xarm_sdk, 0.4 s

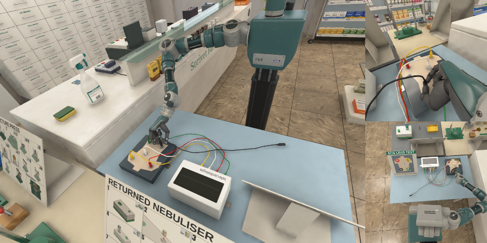R 581 -317 58, 45 45 -77, 70 -72 -1, 0, tips 18 37 106, 18 58 108, 6 45 63, -10 43 56, -22 42 51. Base. Camera 965 116 669, -61 -45 -66, -51 85 -12
arm.set_servo_cartesian([581.5, -316.5, 57.9, -179.0, -39.7, 43.5])
arm.set_gripper_position(0)
arm.move_thumb(17.6, 36.7, 106.2)
arm.move_index(18.3, 58.3, 107.9)
arm.move_middle(6.2, 44.7, 63.1)
arm.move_ring(-10.1, 42.5, 55.8)
arm.move_little(-21.8, 41.5, 51.3)
base.move(0.0, 0.0, 0.0)

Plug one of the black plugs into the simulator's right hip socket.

arm.set_servo_cartesian([581.5, -316.6, 52.8, -178.9, -39.8, 43.5])
arm.move_thumb(20.1, 54.6, 95.2)
arm.move_index(22.2, 41.3, 96.8)
arm.move_middle(6.2, 44.8, 63.1)
arm.move_ring(-10.5, 42.1, 56.0)
arm.move_little(-21.2, 40.7, 51.7)
base.move(-0.1, 0.0, 0.0)
